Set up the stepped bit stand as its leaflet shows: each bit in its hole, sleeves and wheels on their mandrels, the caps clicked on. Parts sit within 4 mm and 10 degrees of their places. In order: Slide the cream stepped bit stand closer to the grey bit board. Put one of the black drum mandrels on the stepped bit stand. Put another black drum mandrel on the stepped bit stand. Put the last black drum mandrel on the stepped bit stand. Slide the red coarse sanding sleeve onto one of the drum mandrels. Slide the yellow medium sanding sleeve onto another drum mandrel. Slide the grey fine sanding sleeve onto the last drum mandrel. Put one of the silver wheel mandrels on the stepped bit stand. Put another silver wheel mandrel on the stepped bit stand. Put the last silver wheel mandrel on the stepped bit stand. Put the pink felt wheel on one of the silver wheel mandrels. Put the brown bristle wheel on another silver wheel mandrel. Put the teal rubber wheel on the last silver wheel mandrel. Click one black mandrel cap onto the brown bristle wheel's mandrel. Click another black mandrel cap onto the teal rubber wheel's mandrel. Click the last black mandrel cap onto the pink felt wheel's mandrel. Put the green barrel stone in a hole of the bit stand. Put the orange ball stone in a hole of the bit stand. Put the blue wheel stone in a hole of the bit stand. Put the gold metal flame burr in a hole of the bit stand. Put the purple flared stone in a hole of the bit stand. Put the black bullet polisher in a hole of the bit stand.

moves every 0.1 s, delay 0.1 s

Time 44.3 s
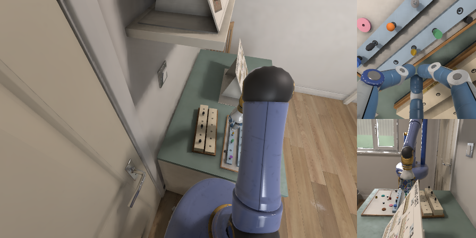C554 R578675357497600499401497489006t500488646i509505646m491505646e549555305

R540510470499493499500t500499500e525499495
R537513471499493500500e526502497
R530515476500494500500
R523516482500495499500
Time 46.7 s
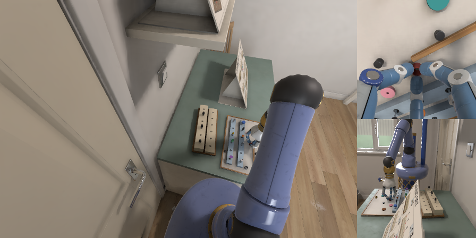C554 R601690347498600498403498475011t500487646i512507647m488507647e566564309

R505498508
R502497503t500497500i502501499m498501499
R500494501t500492500i508504499m493504500
R500491500t500492500m492504500
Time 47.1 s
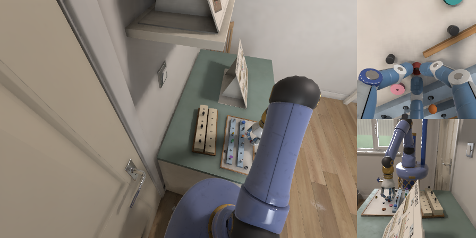C554 R602689349498600498403498475016t500483646i514508646m486508646e566564310

R500489499t500494500e494494497
R500489499
R500493500i501501501
R500497500
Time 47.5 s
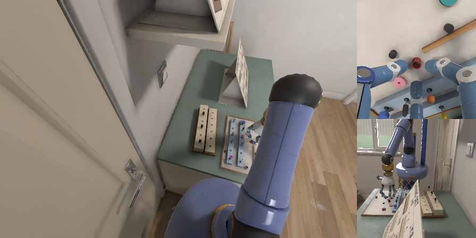C554 R602685349498600499403498475029t500477646i520511646m480511647e565562308

hold
hold
R500499500500506500500
R500497500500512500500
R500498500500514500500
